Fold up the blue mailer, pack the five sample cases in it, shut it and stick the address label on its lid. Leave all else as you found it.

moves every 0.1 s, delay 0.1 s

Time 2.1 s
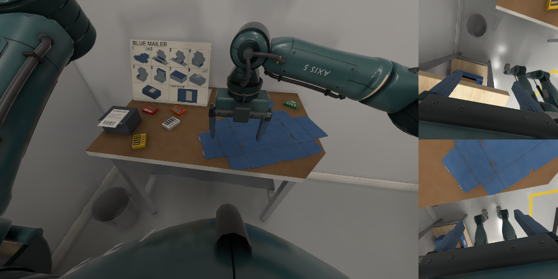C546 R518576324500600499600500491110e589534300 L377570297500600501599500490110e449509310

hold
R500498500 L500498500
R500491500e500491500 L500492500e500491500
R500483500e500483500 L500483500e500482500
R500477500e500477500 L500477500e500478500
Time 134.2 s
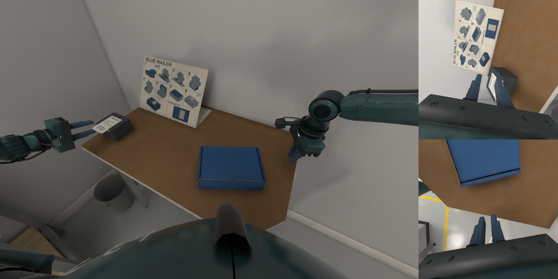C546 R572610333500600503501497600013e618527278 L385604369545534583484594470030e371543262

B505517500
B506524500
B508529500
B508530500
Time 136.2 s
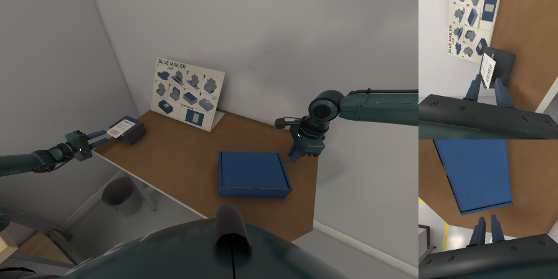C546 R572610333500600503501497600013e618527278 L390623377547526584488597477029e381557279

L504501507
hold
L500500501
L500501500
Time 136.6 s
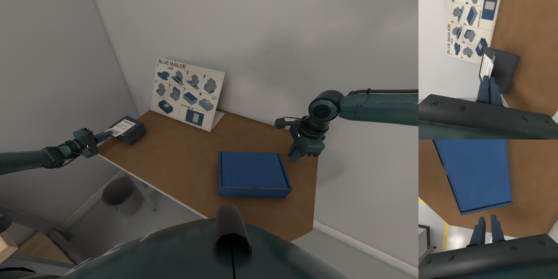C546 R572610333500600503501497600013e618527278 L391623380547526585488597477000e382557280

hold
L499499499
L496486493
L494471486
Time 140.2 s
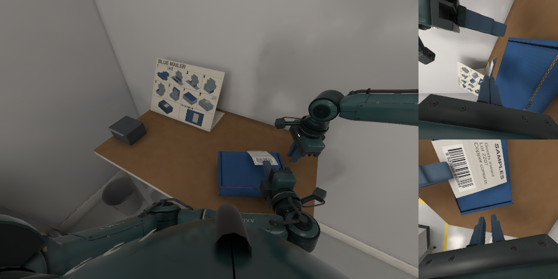C546 R572610333500600503501497600013e618527278 L549604325500526597500597474000e473600278

hold
hold
hold
hold
L501499500
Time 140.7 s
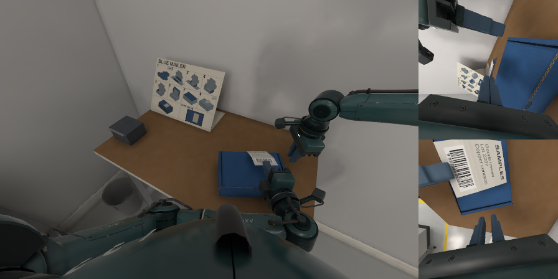C546 R572610333500600503501497600013e618527278 L549604325500526597500597474000e473600278

hold
hold
hold
R487501509 L500515504500501500500
R474503518 L501529507
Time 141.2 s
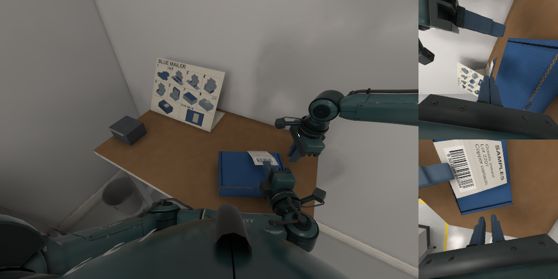C546 R572610334500600503501497600013e616527280 L549604325501526597500597474000e473601278

R468506520 L500532503500501500500
R468508517500501500500 L500526496
R470511510500501500500e476504521 L500521491e499502496
R471514505e478505518 L500518491e501499500
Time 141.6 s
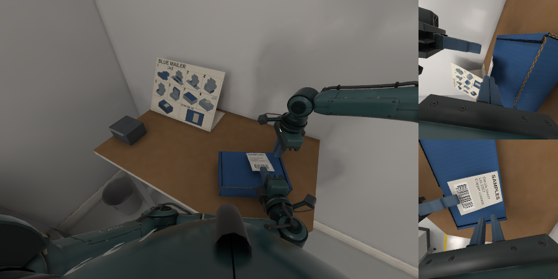C546 R558613341500600503502497600013e605529290 L549617325502526597500597474000e472602275

R472517502e480508515 L500511495
R474516501e481507513 L500504499
R484510500e488504508
Re497502502
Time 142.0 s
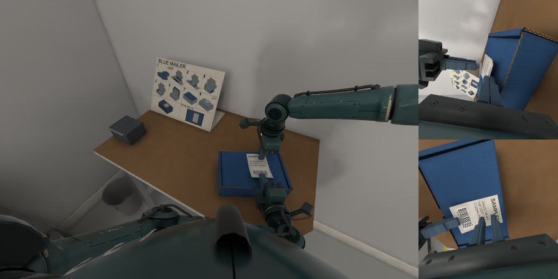C546 R547619342500600503502497600013e598531296 L549621323502526597500597474000e472602275

hold
hold
hold
hold
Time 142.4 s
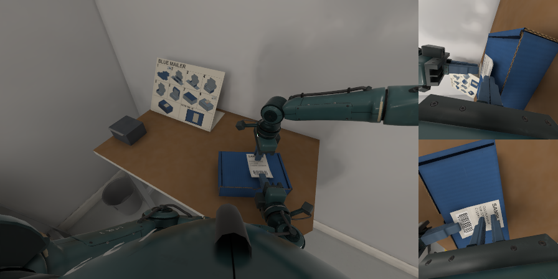C546 R546619342500600503502497600013e598532296 L549621323502526597500597474000e472602275

hold
R501500500
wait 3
R500504499 L499500494
R500509499 L498500490
R500511500 L498500491
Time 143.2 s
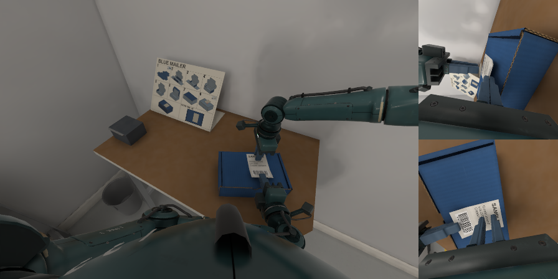C546 R546621342500600503502497600013e598533296 L549621322502526597500597474000e472603274

R500511500
R500511500
R500511500 L500500500500500500512
R500507500
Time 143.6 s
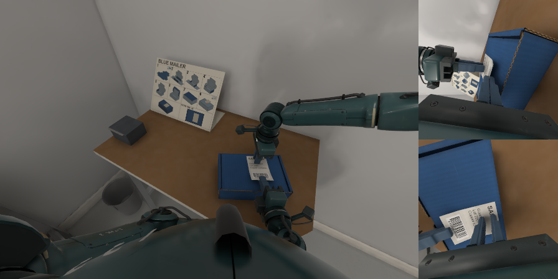C546 R546625342500600503502497600013e597535296 L549621321502526597500597474000e472603274

L499498497
L495496483e498500501
L488491471499500501518
L474486480498500501500e477512492
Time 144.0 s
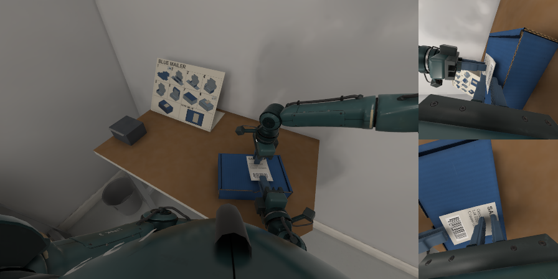C546 R546625342500600503502497600013e597536297 L546618314502526597500597474021e470604275

R500505500 L460486495496499500500e462518487
R500499500 L452488511487499500500e456513495
R500494498 L450490520478499501500
R499493489 L448489523475499501500
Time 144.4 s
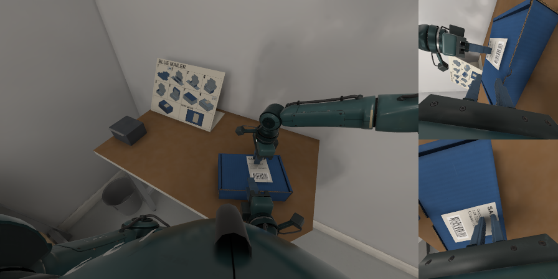C546 R547625342500600503502497600013e598535296 L530614315502540592499592460030e453609272

R499497480 L446488522475499501500
R500506485 L446488522475499500500
R500512495 L450488521476499500500
R500510500 L469492513485500500500
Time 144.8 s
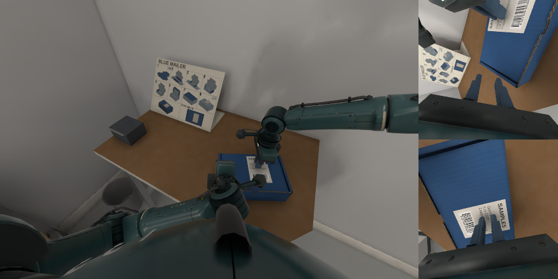C546 R546625336500600504502496600013e600535295 L507609324502571571499571429030e440607276

R500505500 L489497504
R500499500e498496501
R500494496
R499493478
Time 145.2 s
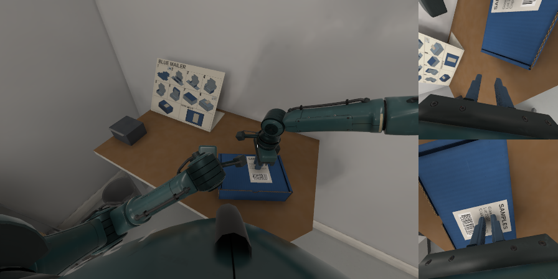C546 R546625336500600503502497600013e600533295 L501608326502577564499564423030e438607276

R499498462
R500507471
R500512490
R499509500
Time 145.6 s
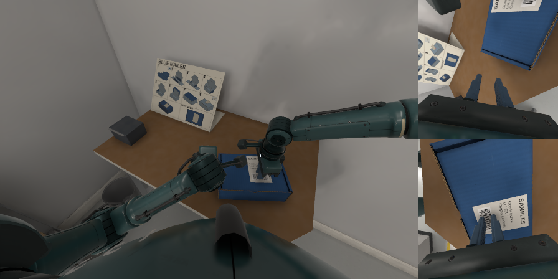C546 R546626325500600504502496600014e604533292 L502608326502577564499564423030e438607276

R499506500
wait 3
L500501501
hold
L500501502
hold
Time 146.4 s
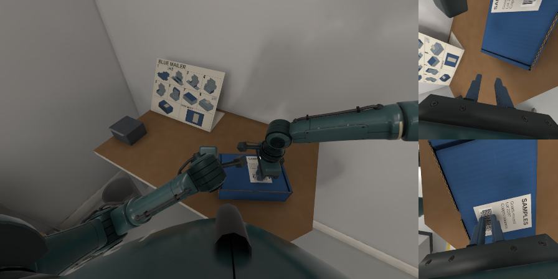C546 R546626325500600503502497600013e604533292 L502608327502576564499564424030e438607276

hold
hold
R501490500e503491497
R505475500500500500537e508483492
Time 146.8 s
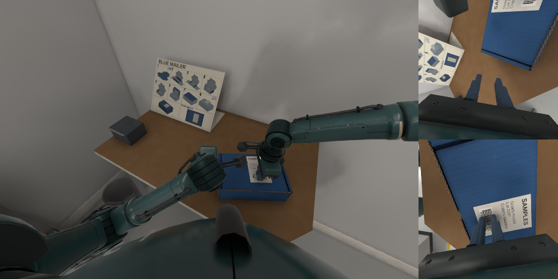C546 R547623325500600503502497600013e604532292 L502608327502577564499564423030e438607276

R520469501504500500500e520481481
R535474500508500500500e530485471
R545480500510500500500e538492461
R550483501510500500500e541505454
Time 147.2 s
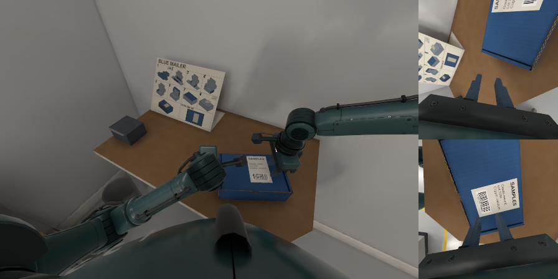C546 R559613325500599513502487599041e616525280 L502608327502577564499564424030e438607276

R552483501511500500500
R549485500510500499500
R530491499506500499500
R510497500
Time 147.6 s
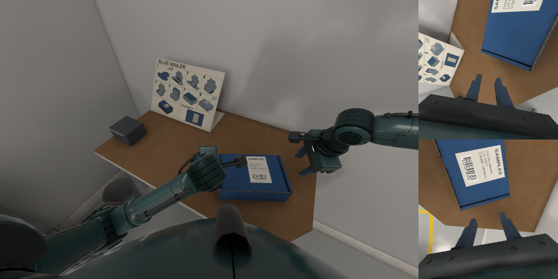C546 R578607325500597526502474597050e629529261 L502608327502576564499564424030e438607276

hold
hold
hold
hold
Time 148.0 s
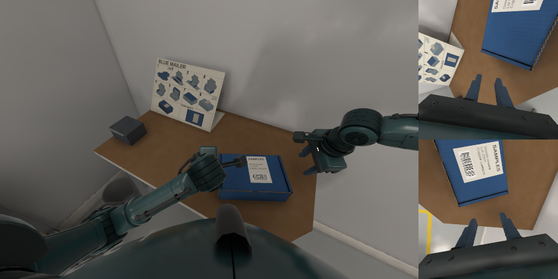C546 R579607325501597526501474597050e629529261 L502608327502577564499564423030e438607276

hold
hold
hold
hold
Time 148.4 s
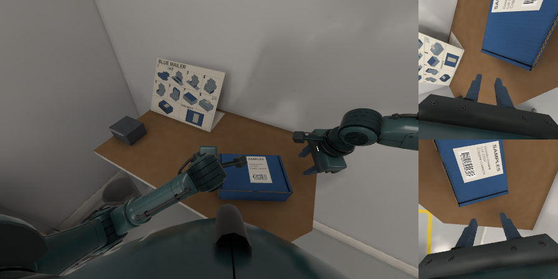C546 R579607325501597526501474597050e629529261 L502608327502577564499564423030e438607276

hold
hold
hold
hold
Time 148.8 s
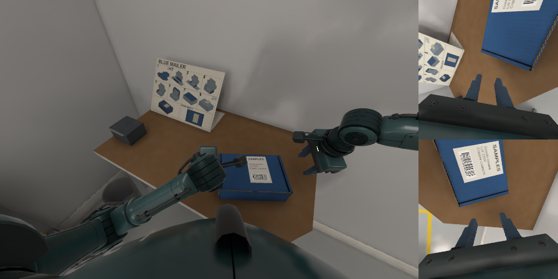C546 R579607325501597526501474597050e629529261 L502608327502577564499564423030e438607276

done
